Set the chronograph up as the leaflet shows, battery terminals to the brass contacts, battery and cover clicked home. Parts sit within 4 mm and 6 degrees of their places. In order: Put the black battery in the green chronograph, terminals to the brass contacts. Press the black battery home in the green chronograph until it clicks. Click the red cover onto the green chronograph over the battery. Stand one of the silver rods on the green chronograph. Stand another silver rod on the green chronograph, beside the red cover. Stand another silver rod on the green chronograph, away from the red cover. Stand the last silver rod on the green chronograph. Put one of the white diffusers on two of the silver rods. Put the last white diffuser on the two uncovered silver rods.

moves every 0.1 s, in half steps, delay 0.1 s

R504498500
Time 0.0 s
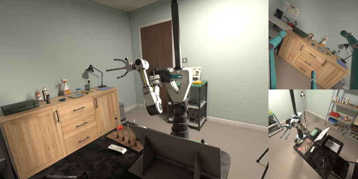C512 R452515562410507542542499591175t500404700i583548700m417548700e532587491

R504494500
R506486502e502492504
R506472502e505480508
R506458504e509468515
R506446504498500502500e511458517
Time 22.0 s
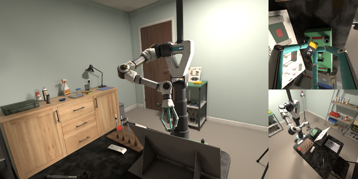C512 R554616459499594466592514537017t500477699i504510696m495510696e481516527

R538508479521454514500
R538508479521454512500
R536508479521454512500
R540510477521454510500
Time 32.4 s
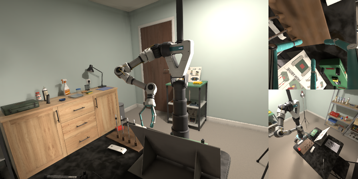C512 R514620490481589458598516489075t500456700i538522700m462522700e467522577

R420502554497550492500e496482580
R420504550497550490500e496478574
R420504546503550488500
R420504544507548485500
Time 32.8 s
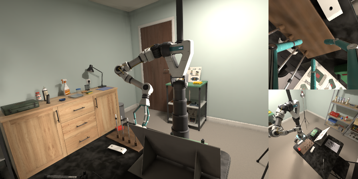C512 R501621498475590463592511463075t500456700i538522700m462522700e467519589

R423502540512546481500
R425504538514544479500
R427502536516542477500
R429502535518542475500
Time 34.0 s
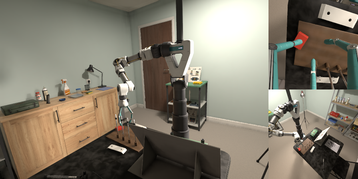C512 R465624520498600498553499415075t500456700i538522700m462522700e463503599

R454502526504506494500
R466504519
R481502513
hold
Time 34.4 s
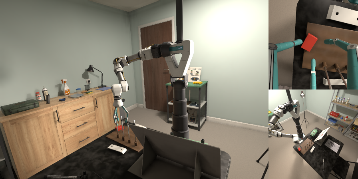C512 R459625523501600500551499414075t500456700i538522700m462522700e464502601

hold
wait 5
R504496498
hold
hold
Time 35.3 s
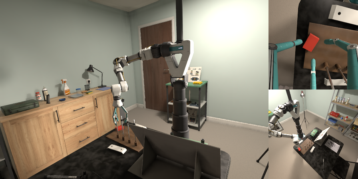C512 R458625523501600500551499414075t500456700i538522700m462522700e464502601

R504498500
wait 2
R502510498
R500526496500502500500
R498542494
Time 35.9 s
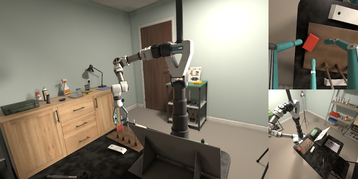C512 R458627523501600500551499414075t500456700i538522700m462522700e464503600

R498552494
R500552496e500522474
R502546498500500502500
R502534498
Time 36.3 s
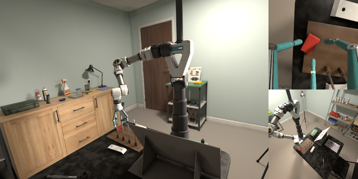C512 R458635522501600500550499413075t500456700i538522700m462522700e464507596

R504522500t500503500i497499500m503499500
R502512500t500505500i496497500m505497500
R502506502t500505500i496497500
Rt500505500i496497500m505497500
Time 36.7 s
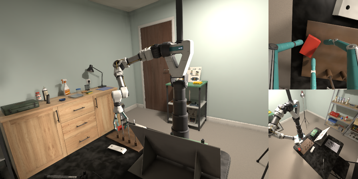C512 R458638522501600500550500413067t500460700i535520700m466520700e464508594

Rt500505500i495498500m505497500
Rt500506500i495498500m505497500
Rt500506500i495498500m505497500
Rt500506500i495497500m505497500
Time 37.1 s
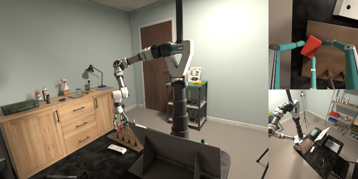C512 R458638522500600500550499413054t500466700i529517700m471517700e464508594

Rt500501500i495497500m501499500
hold
Rt500500499i495496499
Ri495496499
hold
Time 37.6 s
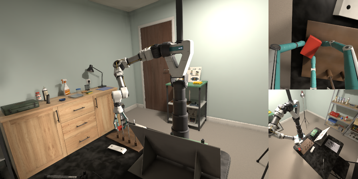C512 R458638522500600500550499413052t500465700i526516700m472516700e464508594

Rt500501500i495496500
hold
Rt500501500i495496500
Ri494496499
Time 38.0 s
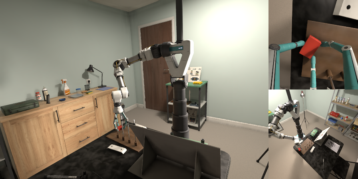C512 R458638522501600500550499413052t500464700i524515701m472516700e464508594

Ri494495499
Rt500501500i494495499
hold
Ri494495499
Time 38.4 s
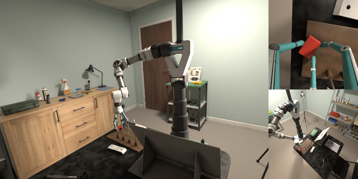C512 R458638522501600500550499413051t500462700i521514700m472516700e464508594

Rt500501499
Ri494494499
hold
Rt500501500i495494499
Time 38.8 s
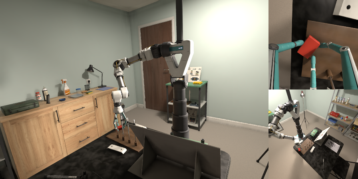C512 R458638522500600500550499413050t500460700i518513701m472516700e464508594

Rt500501500i494494499
Rt500501500
Rt500501500i494494499
Rt500501500i494494499
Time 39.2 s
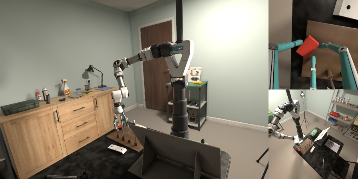C512 R458638522501600500550499413050t500458700i515512701m472516700e464508594

Rt500501500i494494499
Rt500501500i494494499
Rt500501500i494494499
Rt500501499i494494498
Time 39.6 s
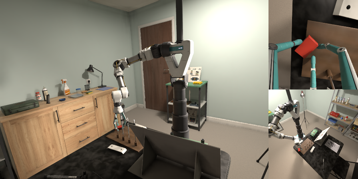C512 R458638522500600500550499413049t500455700i512510701m472516700e464508594

Rt500501499i494493498
Rt500501499i494493498
Rt500501500i495494499
Rt500501500i495494499
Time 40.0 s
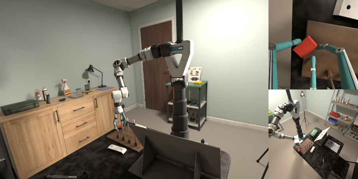C512 R458638522500600500550499413048t500451699i508508700m472516700e464508594

Rt500501500i495494499
Ri498496498m503499499
Rt500513499i487489493m515491496
Rt500525496i475483486m528484490
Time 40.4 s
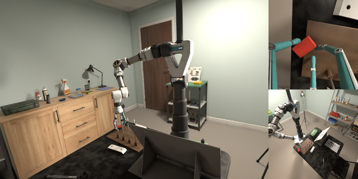C512 R458638522501600500550499413043t500451700i504506699m476514699e464508594

Rt500531494i469479481m533481487
Rm522488490
Rt500530494i475476484m525488490
R502496500
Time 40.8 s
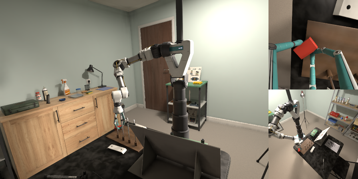C512 R458638522501600500550499413030t500458698i494507696m487504695e464508594

R504484500
R504468498i475475483m525489490
R510446495500502502500
R519434489498502506500
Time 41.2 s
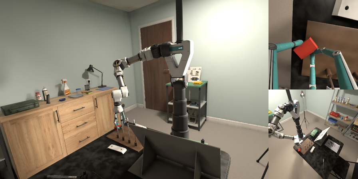C512 R458635522500600500550500413031t500458698i493507697m487504696e464507596

R542428477491504513500
R565430463484508521500
R588438451478512526500
R603450440470516530500e508524507
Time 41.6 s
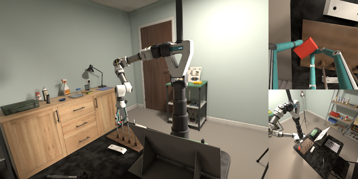C512 R465624517491599493547498412031t500458698i493507697m486504696e464505600

R611460437464516527500
R615468437458518525500
R616472433456518519500
R618478431455518510500
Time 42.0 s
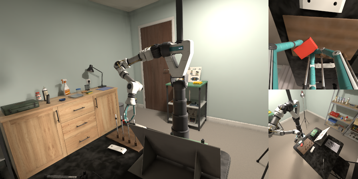C512 R481619506476594476539487409031t500458698i493507697m486504696e466513598

R620482425460516499500e521568466
R624486424467516489500e520564451
R625490420475516482500e519560437
R625494418480516476500e524562430
